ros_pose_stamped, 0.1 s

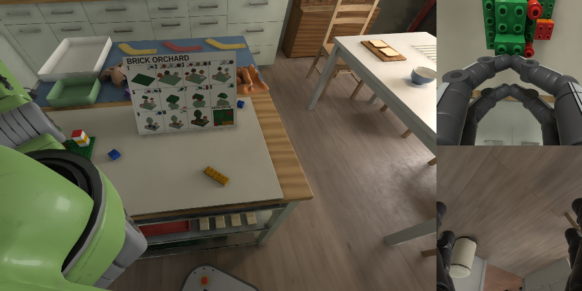R 157 -588 818, -6 -20 -98, 96 -27 0, 126, tips 18 -74 147, 18 74 147, -18 74 147, -18 -74 147. L 266 813 1029, -11 17 -98, -82 -57 -1, 0, tips 18 6 146, 18 -5 146, -18 -4 146, -18 6 146. Base. Head 24 52. Camera 100 31 1507, 56 24 -79, 40 -92 0
right_pose: {position: {x: 0.1566, y: -0.5879, z: 0.8178}, orientation: {x: 0.793, y: 0.599, z: -0.084, w: 0.064}}
right_gripper: {position: 0.1261}
right_thumb: {thumb_x: 0.0184, thumb_y: -0.0739, thumb_z: 0.1467}
right_index: {index_x: 0.0184, index_y: 0.0737, index_z: 0.1467}
right_middle: {middle_x: -0.0184, middle_y: 0.0737, middle_z: 0.1467}
right_ring: {ring_x: -0.0184, ring_y: -0.0737, ring_z: 0.1467}
left_pose: {position: {x: 0.2656, y: 0.8129, z: 1.0290}, orientation: {x: -0.880, y: 0.462, z: 0.091, w: 0.051}}
left_gripper: {position: 0.0000}
left_thumb: {thumb_x: 0.0182, thumb_y: 0.0060, thumb_z: 0.1461}
left_index: {index_x: 0.0184, index_y: -0.0047, index_z: 0.1463}
left_middle: {middle_x: -0.0184, middle_y: -0.0045, middle_z: 0.1460}
left_ring: {ring_x: -0.0184, ring_y: 0.0063, ring_z: 0.1459}
base: {forward: 0.0000, left: 0.0000, turn_left: 0.000}
head: {pan: 0.411, tilt: 0.909}

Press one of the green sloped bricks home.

right_pose: {position: {x: 0.1569, y: -0.5875, z: 0.8183}, orientation: {x: 0.793, y: 0.599, z: -0.084, w: 0.064}}
right_index: {index_x: 0.0184, index_y: 0.0736, index_z: 0.1467}
right_middle: {middle_x: -0.0184, middle_y: 0.0736, middle_z: 0.1467}
right_ring: {ring_x: -0.0184, ring_y: -0.0736, ring_z: 0.1467}
left_pose: {position: {x: 0.2657, y: 0.8137, z: 1.0372}, orientation: {x: -0.880, y: 0.463, z: 0.093, w: 0.051}}
left_thumb: {thumb_x: 0.0184, thumb_y: -0.0049, thumb_z: 0.1411}
left_index: {index_x: 0.0184, index_y: 0.0118, index_z: 0.1382}
left_middle: {middle_x: -0.0184, middle_y: 0.0113, middle_z: 0.1383}
left_ring: {ring_x: -0.0184, ring_y: -0.0097, ring_z: 0.1383}
base: {forward: -0.0001, left: 0.0000, turn_left: 0.000}
head: {pan: 0.413, tilt: 0.909}
